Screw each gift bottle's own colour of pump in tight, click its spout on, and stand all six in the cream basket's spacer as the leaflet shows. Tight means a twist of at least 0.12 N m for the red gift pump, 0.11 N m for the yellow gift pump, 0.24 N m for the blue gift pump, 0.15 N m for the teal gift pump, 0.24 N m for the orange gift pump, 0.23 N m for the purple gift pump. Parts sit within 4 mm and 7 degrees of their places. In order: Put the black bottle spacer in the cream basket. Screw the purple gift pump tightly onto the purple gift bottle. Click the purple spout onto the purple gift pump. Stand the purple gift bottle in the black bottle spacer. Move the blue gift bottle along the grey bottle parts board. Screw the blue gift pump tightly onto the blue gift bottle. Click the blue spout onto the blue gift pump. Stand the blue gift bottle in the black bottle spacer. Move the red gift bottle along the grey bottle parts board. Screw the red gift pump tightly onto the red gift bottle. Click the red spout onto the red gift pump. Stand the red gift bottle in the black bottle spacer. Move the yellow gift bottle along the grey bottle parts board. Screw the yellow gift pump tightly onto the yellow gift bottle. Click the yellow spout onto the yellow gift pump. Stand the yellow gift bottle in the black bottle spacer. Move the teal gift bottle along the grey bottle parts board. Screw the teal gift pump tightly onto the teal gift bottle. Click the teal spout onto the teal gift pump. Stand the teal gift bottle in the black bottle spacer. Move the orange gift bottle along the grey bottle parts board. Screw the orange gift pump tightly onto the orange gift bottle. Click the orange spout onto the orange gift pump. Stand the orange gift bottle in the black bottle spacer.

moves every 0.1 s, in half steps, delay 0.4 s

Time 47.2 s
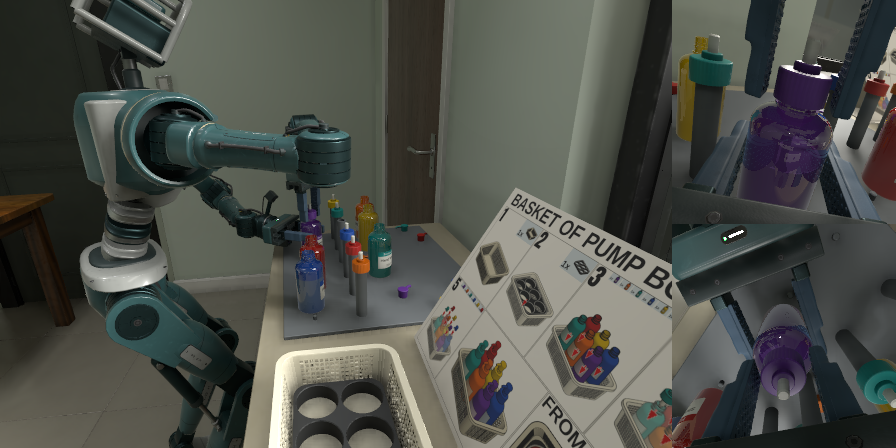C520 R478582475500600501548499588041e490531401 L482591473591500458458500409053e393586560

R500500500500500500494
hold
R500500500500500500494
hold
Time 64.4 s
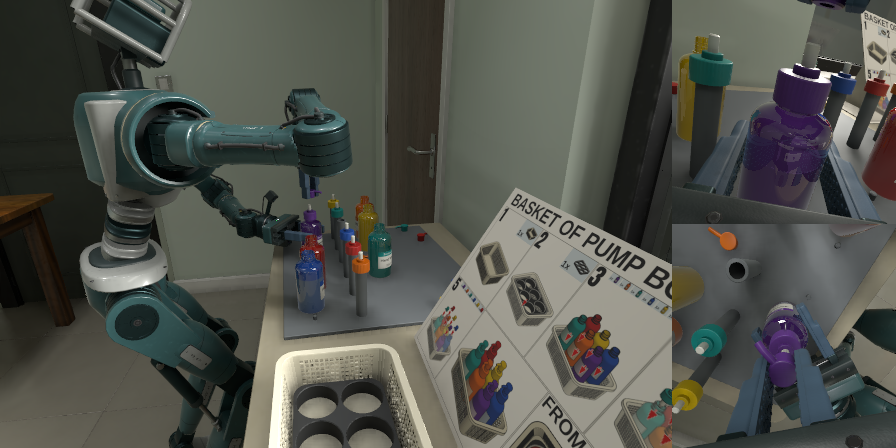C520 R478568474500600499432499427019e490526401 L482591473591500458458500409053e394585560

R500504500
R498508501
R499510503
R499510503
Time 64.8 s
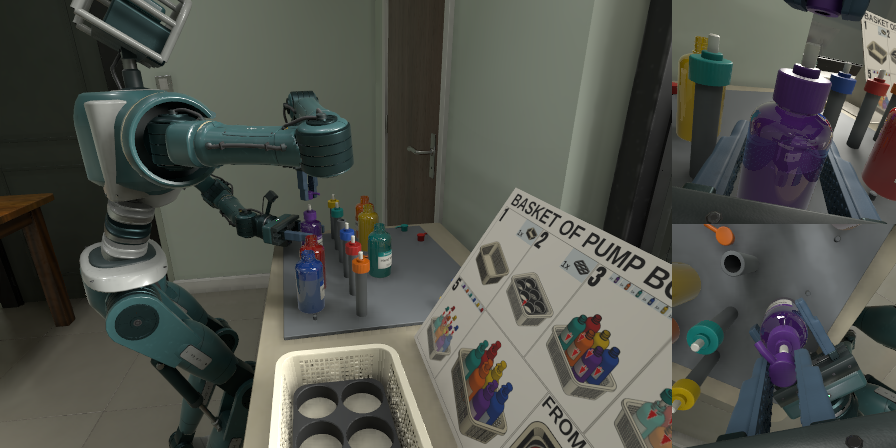C520 R477569475500600499432499427019e491527402 L482591473591500458458500409053e394585560

R499508503
R498506501
hold
hold
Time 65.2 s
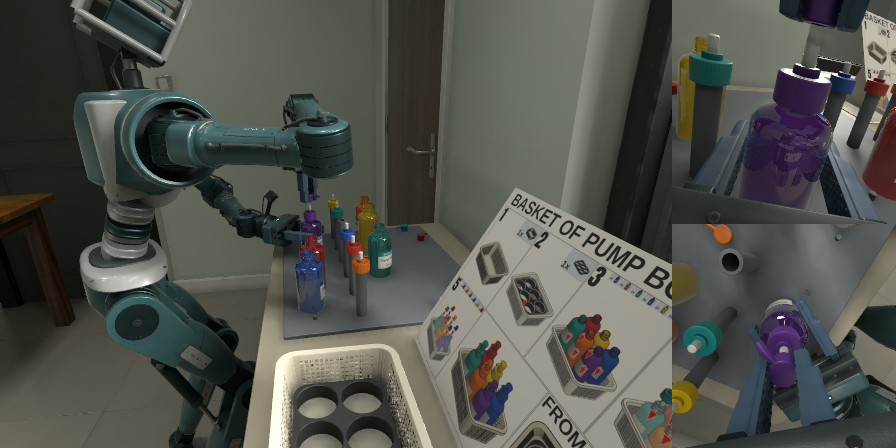C520 R477571475500600499432499427019e491527402 L482591473591500458458500409053e394585560

hold
hold
R501502497
hold
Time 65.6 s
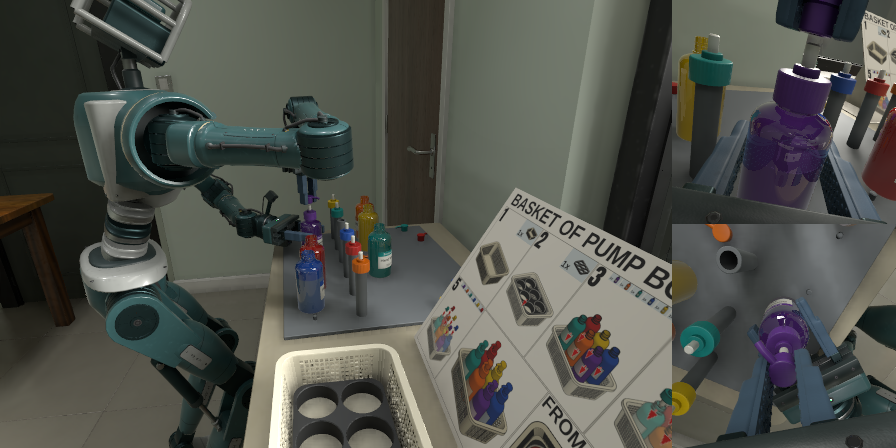C520 R477572475500600499432499427019e491528403 L482591473591500458458500409053e394585560

R500504500
R500506500
R500508500
R500508500
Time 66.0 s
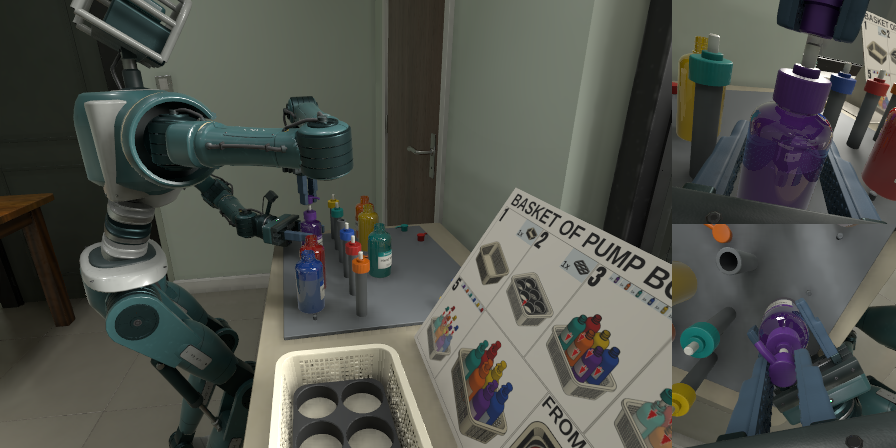C520 R477572475500600499432499427019e491528402 L482591473591500458458500409053e394585560

R501510502
R500510500
R497508499
R497506499
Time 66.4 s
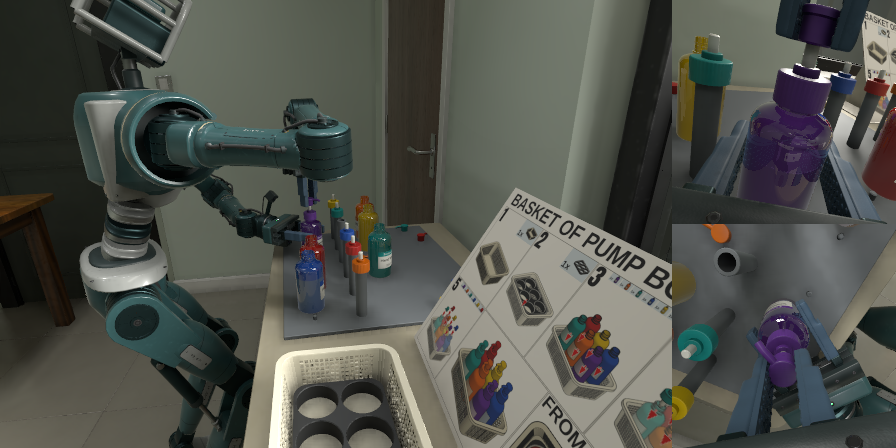C520 R477573475500600499432499427019e491528402 L482591473591500458458500409053e394585560

R500506500
hold
R502504499
hold
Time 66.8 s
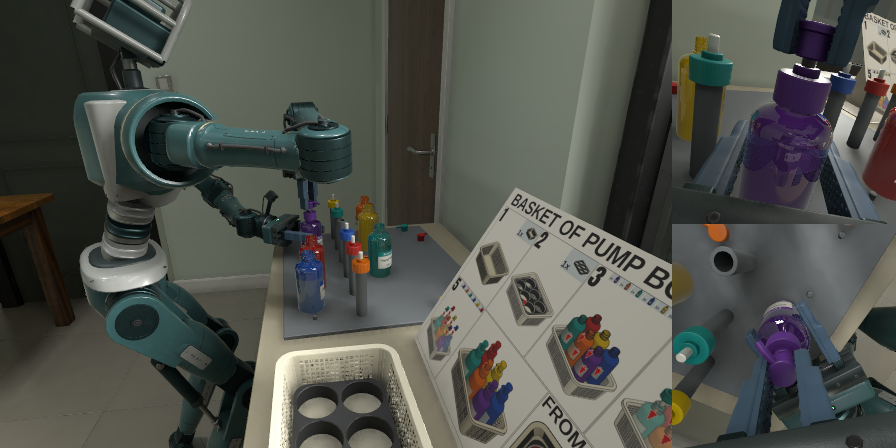C520 R477575475500600499432499427019e491529402 L482591473591500458458500409053e394585560

hold
R500504500
R500506500
hold
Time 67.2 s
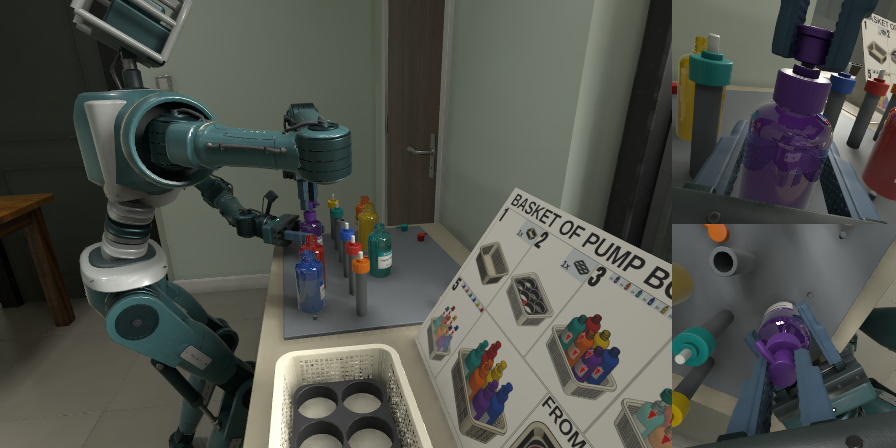C520 R477576475500600499432499427019e491529402 L482591473591500458458500409053e394585560

R500508500
R500510500
hold
hold
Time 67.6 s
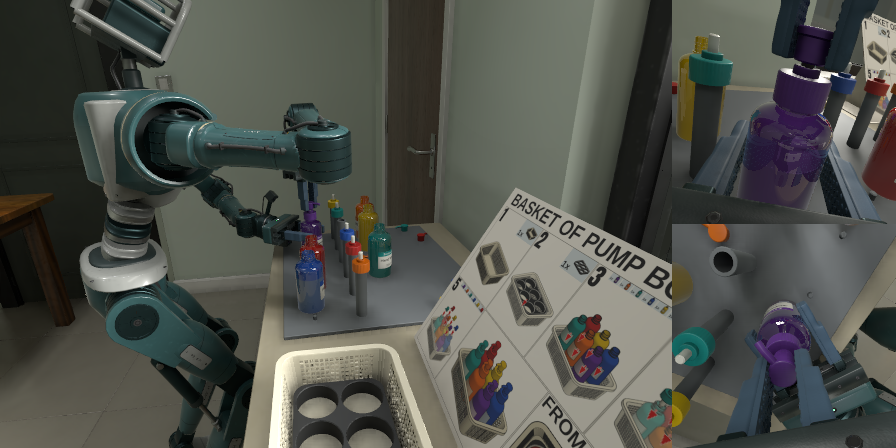C520 R477576475500600499432499427019e491529402 L482591473591500458458500409053e394585560

R499512498
hold
hold
R500512500
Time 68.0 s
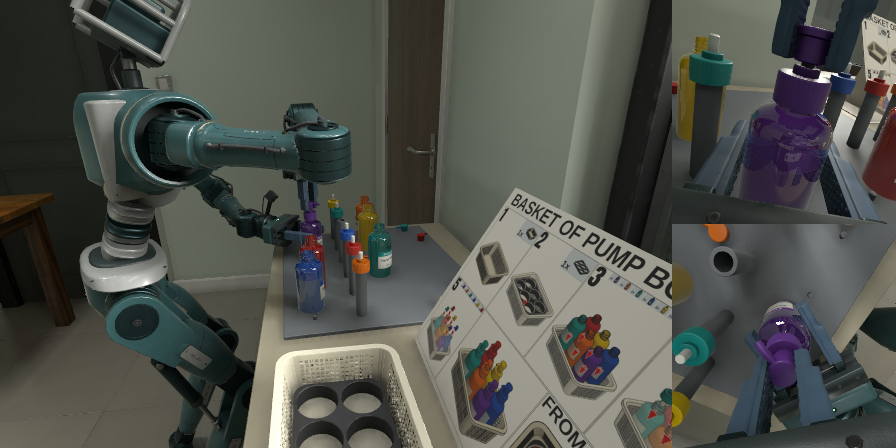C520 R477576475500600499432499427019e491530402 L482591473591500458458500409053e394585560

R500514500
hold
R500516500
R500518500
